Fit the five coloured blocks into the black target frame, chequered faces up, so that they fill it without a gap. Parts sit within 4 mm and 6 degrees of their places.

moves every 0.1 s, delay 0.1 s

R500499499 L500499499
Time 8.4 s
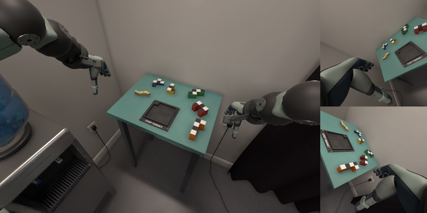C546 R559597328500600501513500599081t513490603i518589604m503590605r489590602e598524256 L450571351500600501487501401080t513510603i518411604m503411605r489410602e402526277 E507546

B504501495
B513503482
B525506465
R501502503 B536508450
B543510440
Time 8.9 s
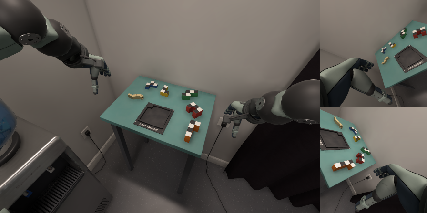C545 R559597329500600501513499599081t513490603i518589604m503590605r489590602e597524259 L450570352500600501487501401080t513510603i518411604m503411605r489410602e402526276 E507546

B547510434
L501500499 B546510435
B542509440
B533508453
B523505468
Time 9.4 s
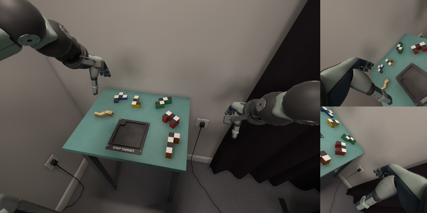C546 R559597327500600500513500599081t513490603i518589604m503590605r489590602e598524254 L450571350500600500487500401080t513510603i518411604m503411605r489410602e402526275 E507546

B510503485
B501507489
B496518477
B494531459
B492542446
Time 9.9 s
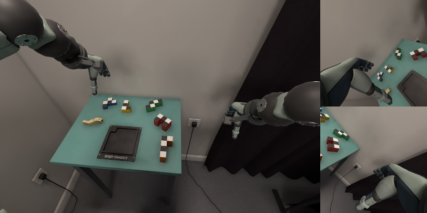C545 R558597328499600501513499599081t513490603i518589604m503590605r489590602e596524257 L449570350499600501487501401080t513510603i518411604m503411605r489410602e400526277 E507546

B492549438
B492552434
B493548438
B494541446
B495530461
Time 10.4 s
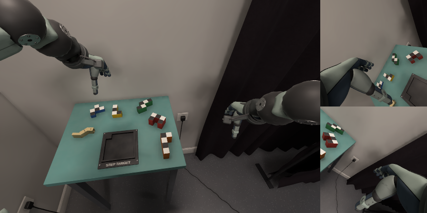C545 R560597328500600501513499599081t513490603i518589604m503590605r489590602e599524257 L450571351500600501487501401080t513510603i518411604m503411605r489410602e404526278 E507546

B497517477
hold
hold
hold
hold
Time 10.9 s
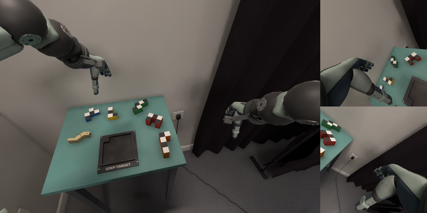C546 R559597328500600500513500599081t513490603i518589604m503590605r489590602e598524256 L450571351500600501487501401080t513510603i518411604m503411605r489410602e403526277 E507546

hold
hold
hold
hold
hold
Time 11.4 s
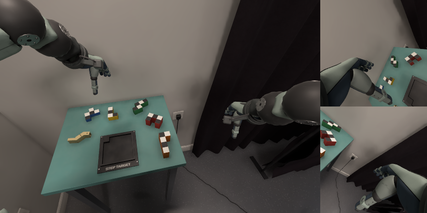C546 R559597328500600500513500599081t513490603i518589604m503590605r489590602e598524256 L450571351500600501487501401080t513510603i518411604m503411605r489410602e403526277 E507546

E508504
E530513
E554523
E566528
E555523
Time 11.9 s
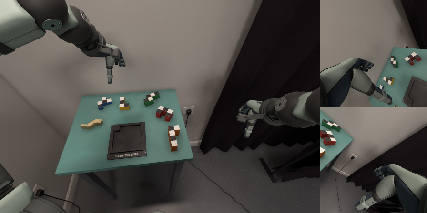C550 R575596317500600500530500595081t513490603i518589604m503590605r489590602e600523240 L471570358500600501470501405080t513510603i518411604m503411605r489410602e412525294 E517550

hold
hold
hold
hold
hold
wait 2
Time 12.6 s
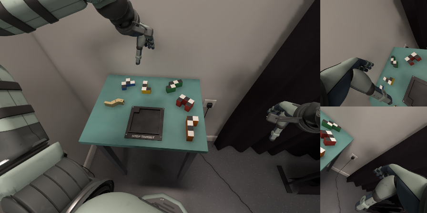C553 R584595309500600500541500591081t513490603i518589604m503590605r489590602e601522229 L486569361500600501459501409080t513510603i518411604m503411605r489410602e419524304 E524553

hold
Li501500500r500509501
Lm501500500r500536496
Li502500500m502500500r502554473
Lr502545457
Lr502522462
Lr501504480
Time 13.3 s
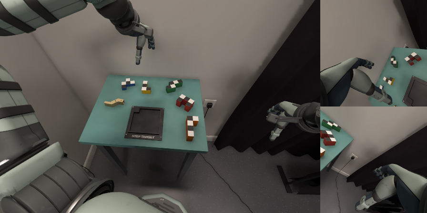C553 R584595309500600500541500591081t513490603i518589604m503590605r489590602e601522229 L486569361500600501459501409080t513510603i520411604m505411605r491467565e419524304 E524553

Lr500501493
Li500501501r500499495
L497503502500499500500t500497501i500506501m500504500
L494508506500497500500t500493501i500507501m500507500
L489517514500495500500t500490501i500504500m500510500
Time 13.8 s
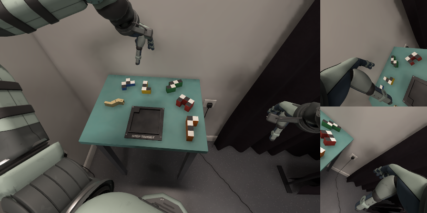C553 R584595309500600500541500591081t513490603i518589604m503590605r489590602e600522229 L485570363500600501461501408079t513508604i520418607m505414605r491466556e419525305 E524553

L483527523500492500500t500496501i500499499m500505500
L479534529500490500500t500496500i500497498m500504500
L477537531500489500500i501497498
L477536531501489500500i501497498
L477536530501489500500i501497498
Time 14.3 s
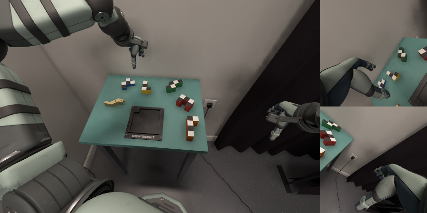C553 R584595309500600500541500591081t513490603i518589604m503590605r489590602e601522228 L476586376500600500476500403067t513500605i520421607m505421605r491466556e418531309 E524553

L478535530500489500500t500498500i500493498m500502500
L478536531500489500500t500490501i500497500m500506500r500500498
L478536531501489500500t499500500i500495498m501500500r501500500
L478536531501489500500t500502500i500499499m500498500r500500501
L478536530501489500500i500501499m500497500r500500501
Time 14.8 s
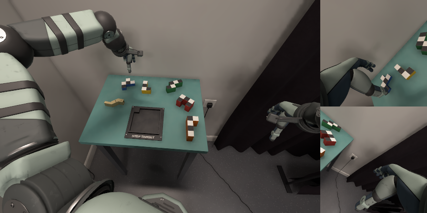C553 R584595308500600500541500591081t513490603i518589604m503590605r489590602e601522228 L463608395500600500498500400065t512497605i520417606m506423605r492466555e422541318 E524553

L477537530501489500500i500503500
L480538528501490500500i500502500e515527517
L482541525500491500500t500494500m500504500r500500499
L486540519500493500500t500501500m500499500r500500499
L491536512501496500500t500499500m500501500r500501500
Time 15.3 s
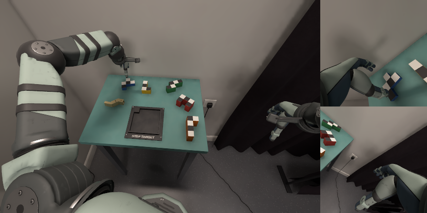C553 R584595308500600500541500591081t513490603i518589604m503590605r489590602e601522228 L452629410500600499516499401062t513497605i520420606m505423605r492466555e430555327 E524553

L495528505501498500500t500503500i500502500m500498500r500500501
L498519501
L500510499
hold
L500500498
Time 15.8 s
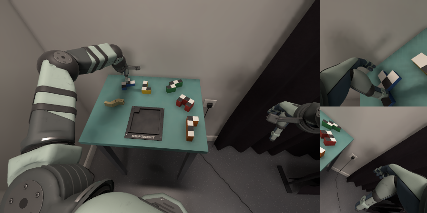C553 R584595308500600500541500591081t513490603i518589604m503590605r489590602e601522228 L451639412500600500518500402065t513500605i520422606m505422605r492466556e432560329 E524553

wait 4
L500498498
hold
L500498498
hold
hold
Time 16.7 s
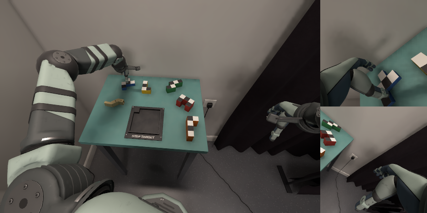C553 R584595308500600500541500591081t513490603i518589604m503590605r489590602e601522228 L451639412500600500518500402065t513500605i520422606m505422605r492466556e431560328 E524553

L501502499
L501505499
L501511499
L501515499
L501515499
L501513498
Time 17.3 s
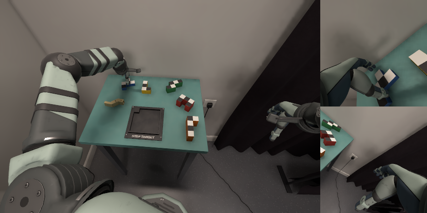C553 R584595308500600500541500591081t513490603i518589604m503590605r489590602e601522228 L451643412500600500518500402065t513500605i520422606m505422605r492466556e433563329 E524553

L500509498501500500500
L500505499
hold
hold
hold
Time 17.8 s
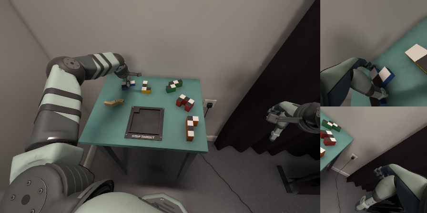C553 R584595308500600500541500591081t513490603i518589604m503590605r489590602e601522228 L451648412500600501518501402065t513500605i520422606m505422605r492466556e433565330 E524553

Lt501490500i498510501m498509500
Lt502486500i499511501m497508501
Lt502487500i499511501m498508501
Li499511499m499507500
Lt501490498i499511499m500508500
Lt501489498m500508499
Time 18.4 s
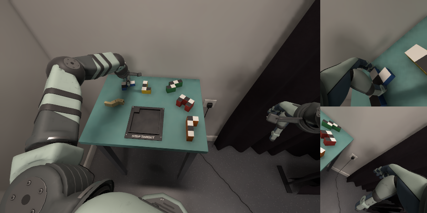C553 R584595308500600500541500591081t513490603i518589604m503590605r489590602e601522228 L452648412500600501518501402048t514491605i518431607m503430606r492466556e433565330 E524553

Lt501487499i500507500m501508500
Lm501509499
hold
Lt500487499
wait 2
L500493497
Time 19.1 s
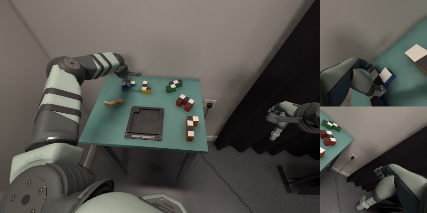C553 R584595308500600500541500591081t513490603i518589604m503590605r489590602e601522228 L452648412500600501518501402046t515492605i518433607m503433607r492466556e433565330 E524553

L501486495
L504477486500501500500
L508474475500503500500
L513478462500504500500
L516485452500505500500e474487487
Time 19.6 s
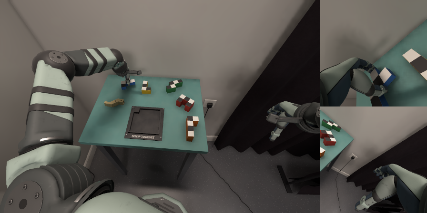C553 R584595308500600500541500591081t513490603i518589604m503590605r489590602e600522228 L453640406500600501516501401046t515492605i518433607m503433607r492466556e428558327 E524553

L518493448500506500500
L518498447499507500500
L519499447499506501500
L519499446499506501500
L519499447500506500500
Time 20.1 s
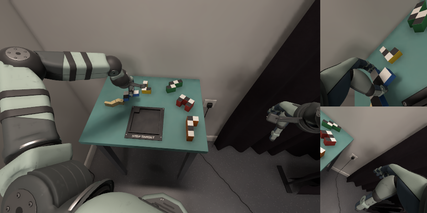C553 R584595308500600500541500591081t513490603i518589604m503590605r489590602e601522228 L464636377500600501504501400046t515492605i518433607m503433607r492466556e416552320 E524553

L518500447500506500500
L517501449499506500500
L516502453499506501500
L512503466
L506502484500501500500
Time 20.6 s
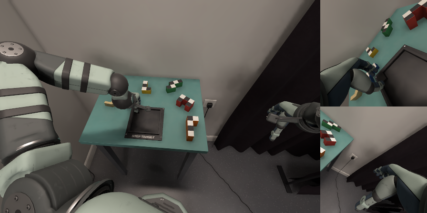C553 R584595309500600500541500591081t513490603i518589604m503590605r489590602e601522229 L473637352499600501493501400026t515479604i518439606m504441605r492466556e420548321 E524553

L501500496
hold
L499499499t498502501i502501499m502499500
L499495501t498506501i502497499m502495500
L498489505t498509501i502494499m501492500
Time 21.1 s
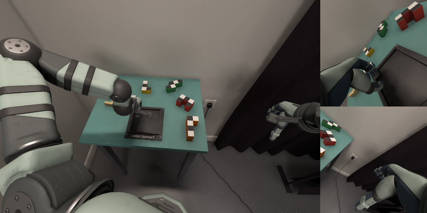C553 R584595308500600500541500591081t513490603i518589604m503590605r489590602e601522228 L473637350499600501493501400026t515479604i518439606m504441605r492466556e421548321 E524553

L493487518t499511500i500490500m500490500
L487489532500499500500t499512500i500489500m500489500
L483494542500498499500t500512500i500489500m500489500
L482499545500498499500t500509500i500491500m500491500
L483505541
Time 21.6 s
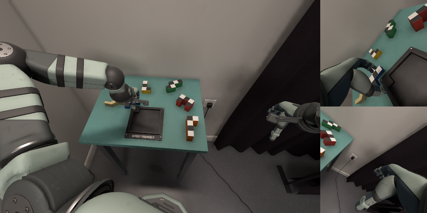C553 R584595309500600501541500591081t513490603i518589604m503590605r489590602e601522229 L468633365500600501495501400058t513496605i520425606m505425606r492466556e413550317 E524553

L487509533500499499500
L492511520
L496511509501499500500
L499507502
hold
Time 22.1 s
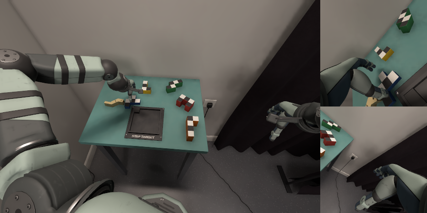C553 R584595308500600500541500591081t513490603i518589604m503590605r489590602e601522228 L463638378500600501496501400065t513500605i520421606m505422606r492466556e413554319 E524553

hold
L500502498500499500500
L500506499
L500511499500498500500
L500514499
